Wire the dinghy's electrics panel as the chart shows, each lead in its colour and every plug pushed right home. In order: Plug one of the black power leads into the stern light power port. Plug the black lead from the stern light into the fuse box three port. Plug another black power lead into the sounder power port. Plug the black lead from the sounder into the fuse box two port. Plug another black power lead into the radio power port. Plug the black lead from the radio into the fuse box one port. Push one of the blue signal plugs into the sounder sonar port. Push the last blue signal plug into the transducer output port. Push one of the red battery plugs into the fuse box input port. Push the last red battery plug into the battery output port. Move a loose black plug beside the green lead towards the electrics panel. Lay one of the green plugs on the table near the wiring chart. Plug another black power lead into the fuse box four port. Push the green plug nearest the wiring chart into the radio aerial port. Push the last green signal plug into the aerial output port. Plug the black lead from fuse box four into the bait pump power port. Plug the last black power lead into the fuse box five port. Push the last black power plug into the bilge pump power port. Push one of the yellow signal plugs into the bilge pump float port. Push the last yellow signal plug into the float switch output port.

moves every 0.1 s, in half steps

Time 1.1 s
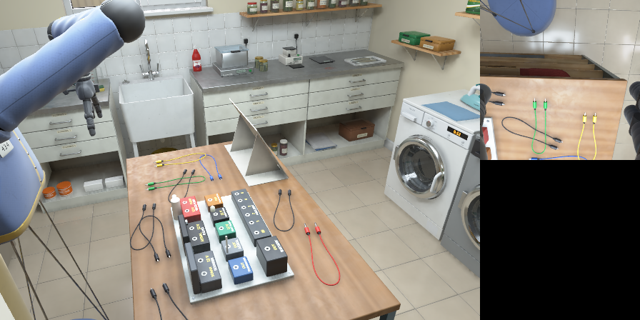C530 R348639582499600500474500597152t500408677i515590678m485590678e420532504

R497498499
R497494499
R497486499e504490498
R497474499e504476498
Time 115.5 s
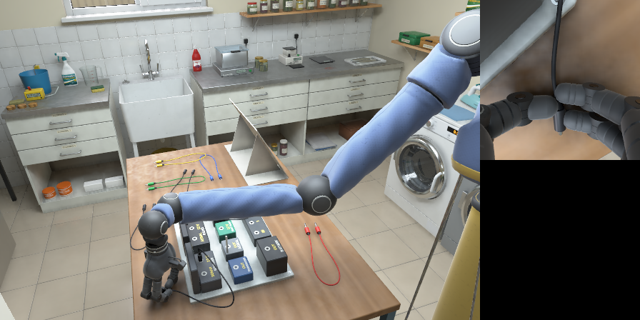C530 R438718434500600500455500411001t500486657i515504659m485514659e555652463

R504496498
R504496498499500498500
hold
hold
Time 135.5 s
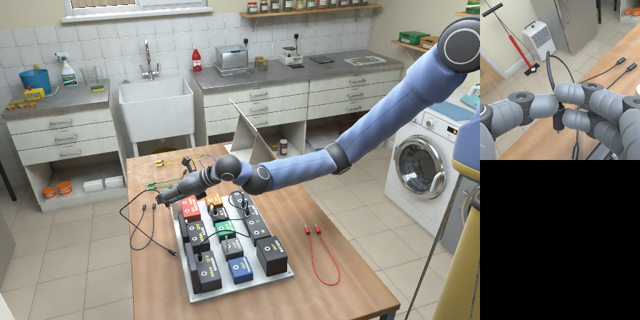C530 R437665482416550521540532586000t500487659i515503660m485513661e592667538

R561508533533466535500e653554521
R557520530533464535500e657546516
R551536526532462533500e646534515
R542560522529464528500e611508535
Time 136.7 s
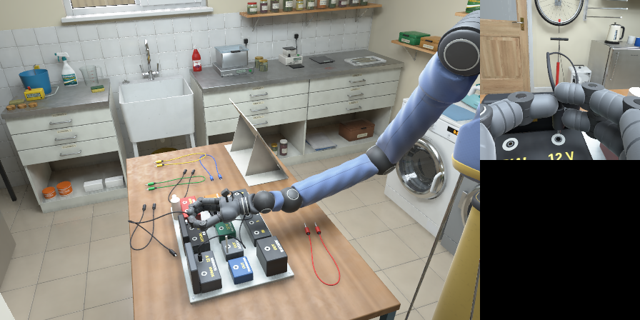C530 R452691489401512489489500599000t500486659i515504660m485513661e635674549

hold
hold
hold
hold
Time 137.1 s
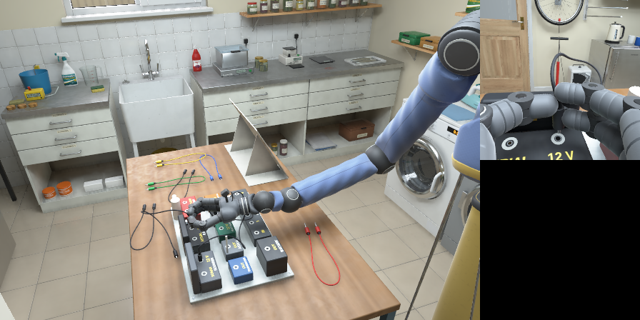C530 R451691490401512489489501599000t500486659i515504660m485513661e635674549

hold
hold
hold
hold
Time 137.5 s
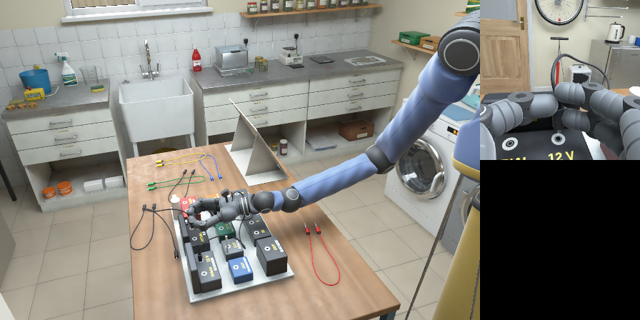C530 R451691490401512489489501599000t500486659i515504660m485513661e635674549

hold
R505500502496500502500
R506504504491500504500
R504506503491500504500
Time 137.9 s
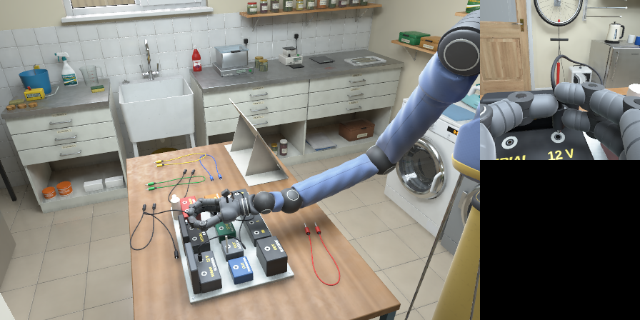C530 R452692490401511489489504599000t500486659i515504660m485513661e636675548

R503506501493500504500
R500506500
R497506499
R500506500500500500500
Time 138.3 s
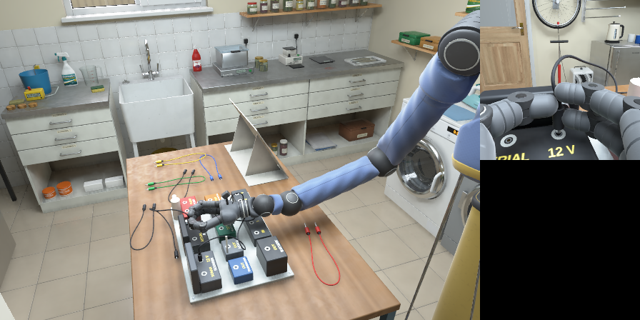C530 R451694490401509489490507599000t500486659i515504660m485513661e636676546

R504506500
R504508500501500497500t500509495i500494496m500491496
R503510501t500510493i500493495m500490495
R503512501501498497500t500512493i500492495m500489495
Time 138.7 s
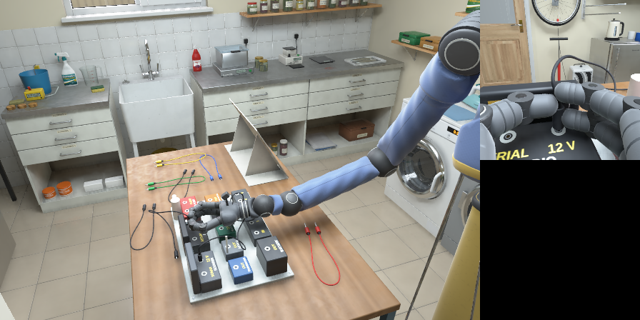C530 R451695490401511489490506599000t500486659i515504660m485513661e636676546

R503514501t500513492i500491494m500488494
R503512501t500514491i500490494m500487493
R503508501500500500500t500515491m500487493
hold
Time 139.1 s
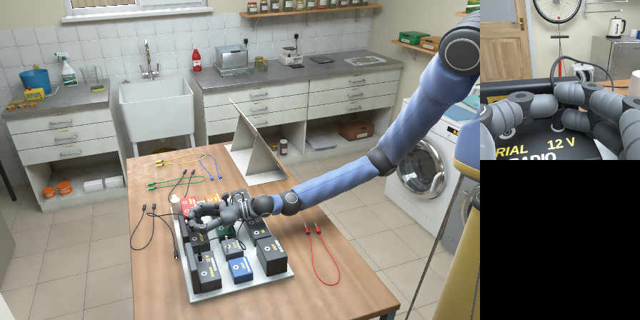C530 R451696490401512488489507599000t500486659i515503660m485512661e635676546

hold
Ri500490493
R502504499t500513492i500492495m500488494
R502500499t500505495i500501497m500496496
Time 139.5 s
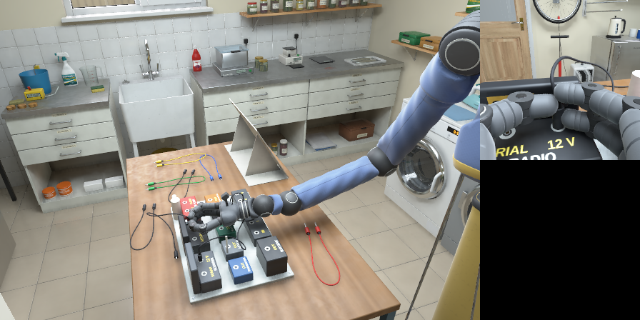C530 R451696490401513489489507599000t500486659i515503660m485512661e635676546

R502498499t500496499i500512500m500504499
Rt500493499i500516500m500507499
R512490501t500493500i500515501m500507500
R529474504t500494501i500508501
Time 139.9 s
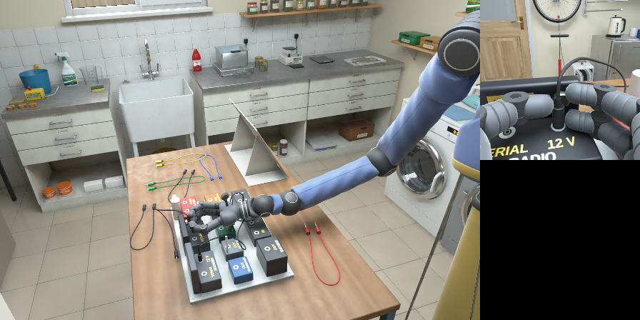C530 R452696490401513489489507599014t500480658i515517660m485518660e636676547

R538458506t500498500e525490523
R540450505e524488526
R532444502500502500500t500501500e518488523
R524442499498502501500
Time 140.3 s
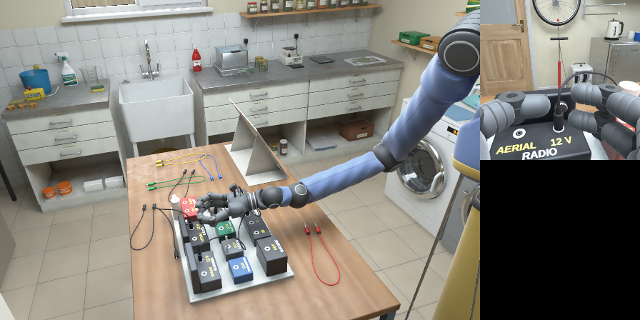C530 R459686491401513489490507599019t500478658i515520660m485520660e642674551

R512430497494502501500
R500412491488506499500i500499500e487502497
R488392486483510497500m500499500e470508484
R478378482478512495500e455514467
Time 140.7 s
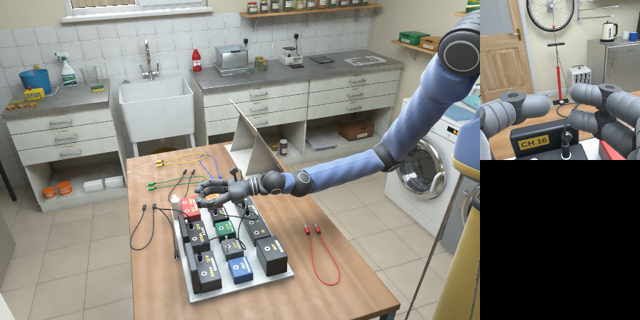C530 R459668490401513493495515599018t500479659i515519660m485520660e640674550

R472378478471514492500e438518450
R464386473467518487500e418520433
R457410467467518483500e399510438
R450438462468518480500e392502435
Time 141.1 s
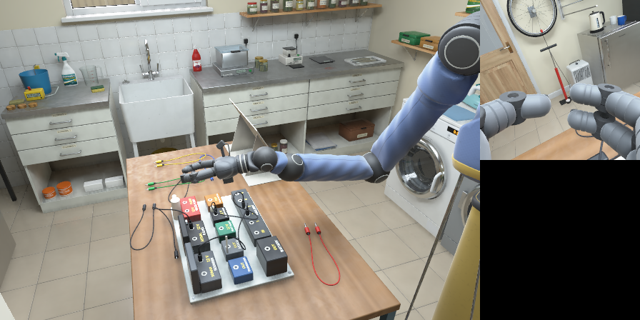C530 R451645484402522501509538592018t500479659i515519660m485519660e623678538

R445458460469518477500e394504416
R447486459468518471500e402506396
R447508459468518467500e408502385
R450526462470520461500e411494381
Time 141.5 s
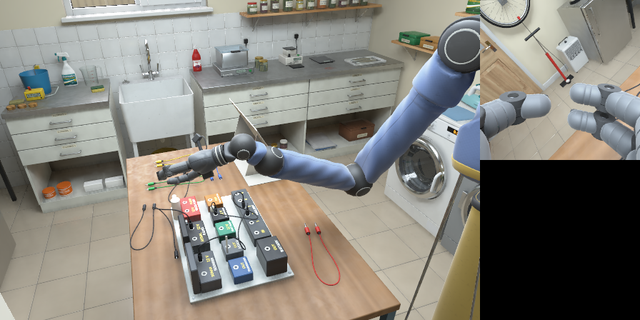C530 R438643476409542506531555578017t500479659i515519660m485519660e601678517

R456554466469522451500e409486378
R460578468467524442500e407476383
R468596476472526438500e408464398
R479610484477526435500
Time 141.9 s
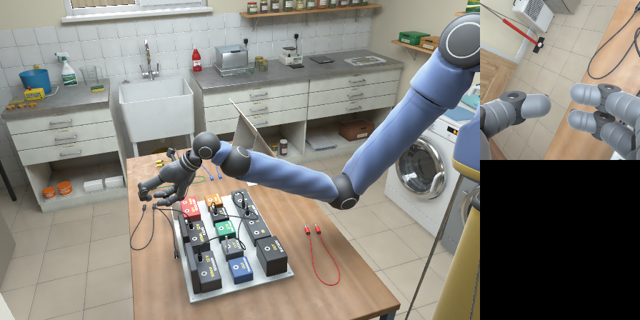C530 R429661470435576506565551556017t500479659i515519660m485519660e582674494

R487614486479526435500
R488604490484524436500
R491596491489522441500
R492582493492518448500
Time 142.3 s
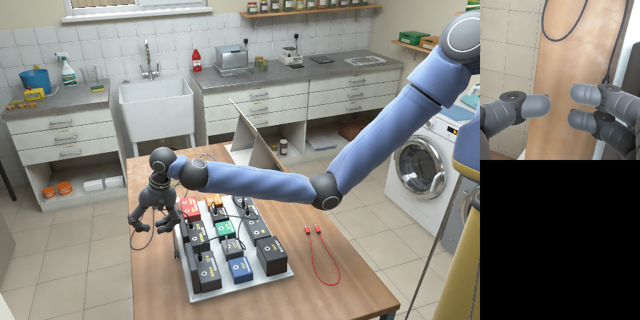C530 R426687467478598503591520536017t500479659i515519660m485519660e563662481

R495562494494514461500
R497538495497508475500
R502514499498504487500
R503498501
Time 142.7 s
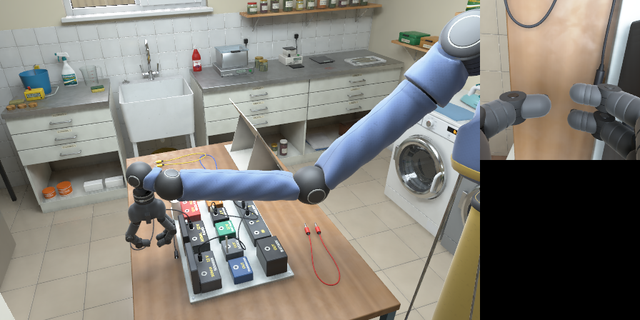C530 R425698465501600500596499528017t500479659i515519660m485519660e553652477

hold
hold
R501506506t500496500i500505500m500504500
R501516511t500487500i500513500m500513500
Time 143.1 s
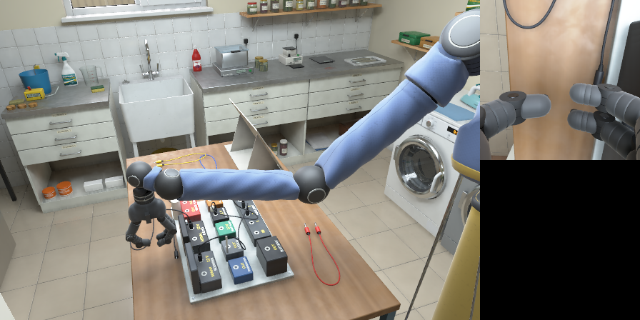C530 R425699466500600500596500528019t500479659i515520660m485520660e553652477

R500520513t500483504i500521509m500521509
R502518513t500481514i500520516m500520516
R502518513t500476517i500525516m500525516
R502518513t500474512i500526509m500526509
